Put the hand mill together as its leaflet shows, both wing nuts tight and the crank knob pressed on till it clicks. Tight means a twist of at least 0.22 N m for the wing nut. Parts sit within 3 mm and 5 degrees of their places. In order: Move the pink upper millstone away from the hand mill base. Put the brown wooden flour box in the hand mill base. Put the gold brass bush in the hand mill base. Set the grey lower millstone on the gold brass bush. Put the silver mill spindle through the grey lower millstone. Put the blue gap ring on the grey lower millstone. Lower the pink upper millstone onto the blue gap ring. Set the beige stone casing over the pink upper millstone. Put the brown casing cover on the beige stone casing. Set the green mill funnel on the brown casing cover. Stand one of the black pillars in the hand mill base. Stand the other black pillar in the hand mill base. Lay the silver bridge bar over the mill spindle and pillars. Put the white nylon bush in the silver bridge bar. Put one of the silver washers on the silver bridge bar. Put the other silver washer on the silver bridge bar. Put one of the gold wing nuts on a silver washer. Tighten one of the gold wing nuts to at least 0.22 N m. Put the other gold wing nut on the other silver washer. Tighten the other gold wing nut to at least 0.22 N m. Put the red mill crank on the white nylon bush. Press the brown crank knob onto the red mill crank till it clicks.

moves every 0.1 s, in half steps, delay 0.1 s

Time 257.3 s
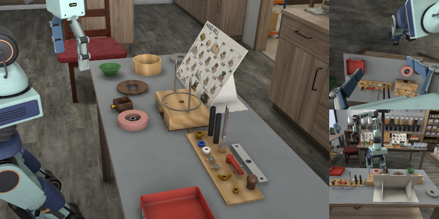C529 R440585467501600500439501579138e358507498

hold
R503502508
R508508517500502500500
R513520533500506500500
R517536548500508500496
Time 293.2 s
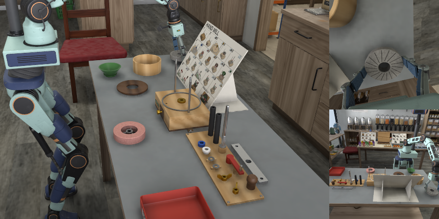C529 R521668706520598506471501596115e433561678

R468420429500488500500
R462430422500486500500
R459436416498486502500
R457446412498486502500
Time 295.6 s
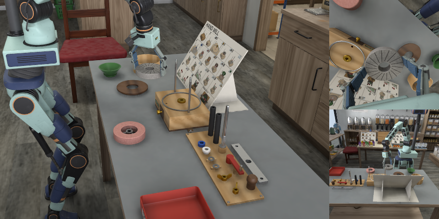C529 R487641582509598519411500545115e416527607

R571522426498480498500
R584522441498484498500
R593522452500486496500
R591522468500488496500
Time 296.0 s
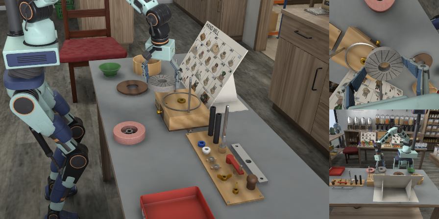C529 R504648564505598520405499530115e432551593

R578520480498492496500
R553522492
R530520499
R512514499500500498500
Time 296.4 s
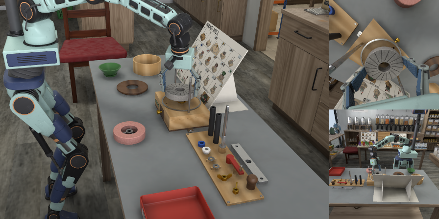C529 R517653561505598520403500525115e438568591

R504506500
hold
hold
hold
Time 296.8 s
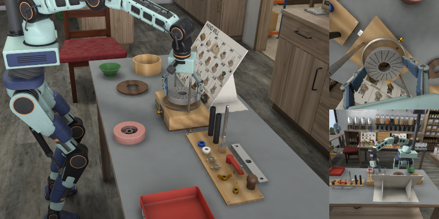C529 R519656560506598520403501525115e439572590

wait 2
R498498498
R498502496
R498504498
R498502500
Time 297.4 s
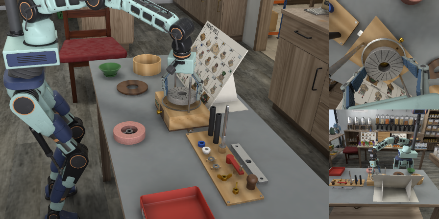C529 R519656560506598520403501525115e439572590

R498500500
R500498500
R498500500
R498500500
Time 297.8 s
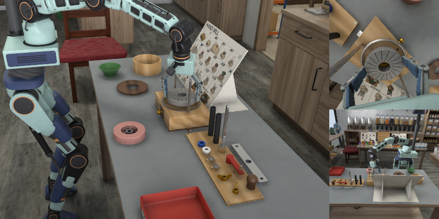C529 R518657560506598520403501525115e439572590

R500500500
R500502500
R500502502
R500500502
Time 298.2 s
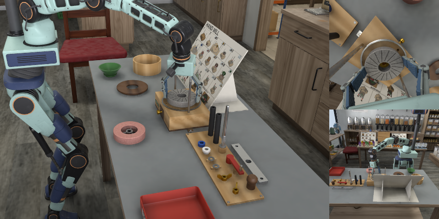C529 R518659560506598520403501525115e439573590

hold
R500500500
hold
hold
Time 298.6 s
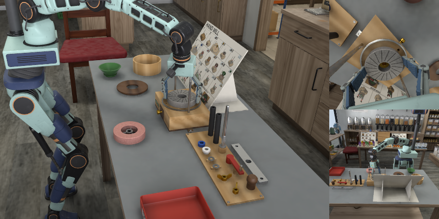C529 R519659560506598520403501525115e440573590

R498500500500500500515
R498500500500500500511
hold
hold
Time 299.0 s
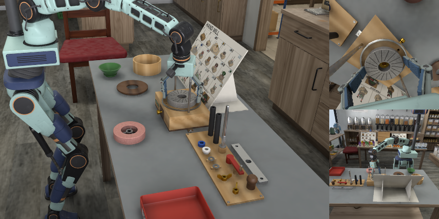C529 R519659560506598520403501525125e439573590

R500498500
R500478500
R502454500
R502424498
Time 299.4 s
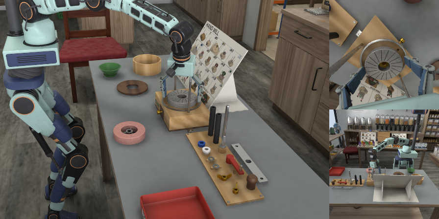C529 R519658560506598520403501525126e439572590

R502406498
R502396498
R500400500
R498416500
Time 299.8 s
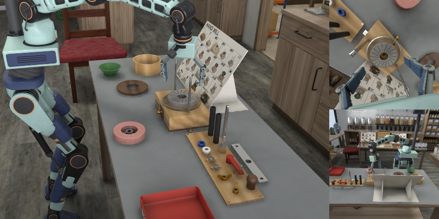C529 R519638560506598520403501525126e438567591

R496436500
R498468502
R500492502
hold
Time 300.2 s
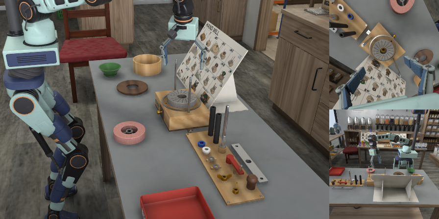C529 R519624560506598520403501525126e438569590

hold
R498500500
B500499500
B500495500
